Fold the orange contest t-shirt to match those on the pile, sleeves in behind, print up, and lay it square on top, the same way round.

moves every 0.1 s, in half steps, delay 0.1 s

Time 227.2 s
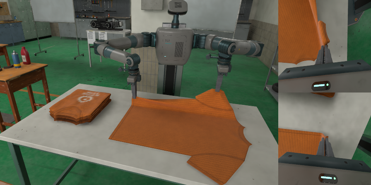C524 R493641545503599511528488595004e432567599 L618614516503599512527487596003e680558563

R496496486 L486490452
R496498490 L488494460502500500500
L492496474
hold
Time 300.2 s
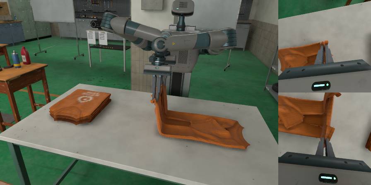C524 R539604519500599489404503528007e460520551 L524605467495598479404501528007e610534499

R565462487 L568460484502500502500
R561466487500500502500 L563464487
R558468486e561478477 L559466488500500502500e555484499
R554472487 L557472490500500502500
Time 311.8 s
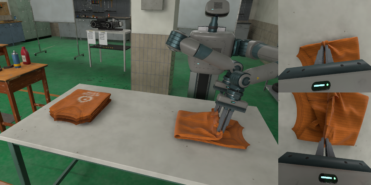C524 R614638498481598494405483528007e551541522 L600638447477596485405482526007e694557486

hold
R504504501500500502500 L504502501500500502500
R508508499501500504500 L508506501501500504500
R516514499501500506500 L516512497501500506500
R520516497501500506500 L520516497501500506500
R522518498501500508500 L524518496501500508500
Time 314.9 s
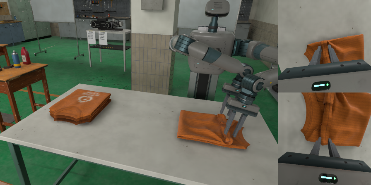C524 R625639495482598498405483528030e560545520 L611640445479598492405482527030e700558486

R500470498498502488500 L501470504502502487500
R498478500498500490500 L501478504
hold
hold
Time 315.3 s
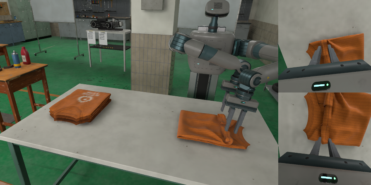C524 R625635495488599497405490528030e556544521 L612636446486599493404488527030e697555486

R500498502
hold
hold
hold
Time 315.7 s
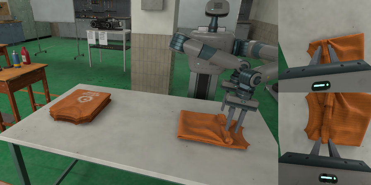C524 R625635494489599497404490528030e556544521 L612636446486599493404488527030e697555486

hold
L496498503
hold
hold
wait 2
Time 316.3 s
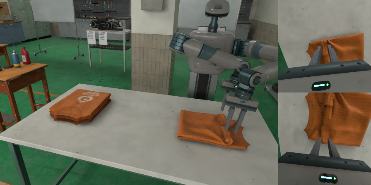C524 R625635494489599497405490528030e556544521 L612636446486599493404488527030e697555486

R481500505499500494494e468500505 L483500509499500492494
R463504506496500487488e437504511 L468502516499500484488
R448506507495500481500e406510518 L455506520498500478500
R447510509494500477495e402518521 L453508522498500476495
R455510508494500477500 L459510519496498476500
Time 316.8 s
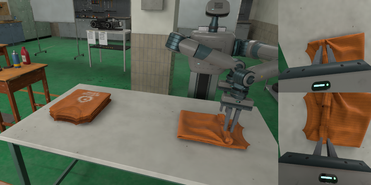C524 R619636495496600495404497528013e543544523 L607636447494600493404496527013e685553486

R463512506494500477500 L466512516496500476500
R468514505494500479500 L470514515496500476500
R472514505494500479495 L474514513498500476495
R479516506495500483500 L480516512499500480500
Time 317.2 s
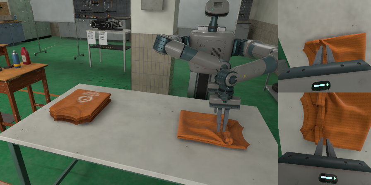C524 R613638496509599491405511528006e529548527 L601639450508599491404510527006e671553487

R483520507495500485500 L483518509497500484500
R489526508496500489500 L489524508496500489500
R491532506496500490500 L489528506496500490500
R495534505498500490500 L492530503497500492500
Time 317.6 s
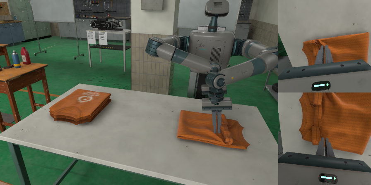C524 R610642496518598489406520527006e521553530 L598643451517598490406519527006e663556488

R494532503499500492500 L492528503497500492500
R498524500499500492500 L498520502497500492500
R502514500497500494500 L503512504
R513506496 L514504500499500496500
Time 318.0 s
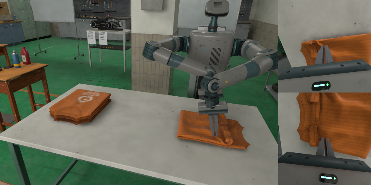C524 R609648497522597488407525527006e518558532 L597647451521597488407524526006e658558489

R525500494 L526500496
R537500490 L537500492
R545500488 L545500488e531496493
R551500487 L551500487
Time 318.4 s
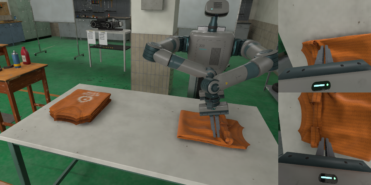C524 R613648495523596487407526527006e522559530 L601648450523597488407525526006e662558488

R553498489 L554496485
R553498489 L555498489
R551498487e549498479 L553498487
R551498487500500502500e553500479 L551500489500500502500
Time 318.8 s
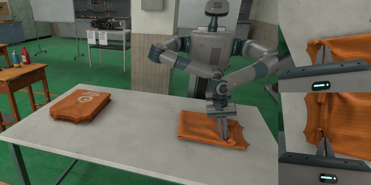C524 R622648493523596488407526527006e530560526 L609648448522597488407525526006e670557487

R549500488e554500481 L549500488
R551500489501502504500 L551500487501500504500e548496496
R553502489501500504500 L551500489501500504500
R553498487501500504500 L553498489501500504500
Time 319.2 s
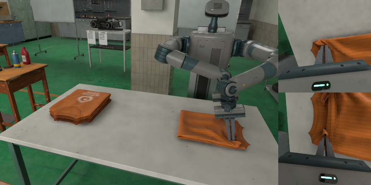C524 R630649491522597488407524528006e540558522 L618648445521597488406523526006e679556486

R547504490501500504500 L549500490501500504500
R539502491501500504500 L539500491503500504500
R529500493501500504500 L531498491503500506500
R519492495501500508500 L520492497504500510500
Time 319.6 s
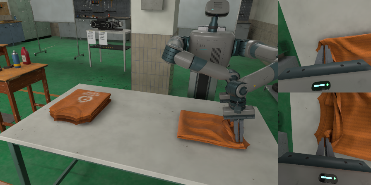C524 R638649488519598489406522528006e549559520 L626648443518598489406521527006e686556485

R512484498502500514500 L512486500504500513500
R508470501503500518500 L504472501505500517500
R505458503505500519500 L502462502505500519500
R500448502505500519500 L500452502505500519500
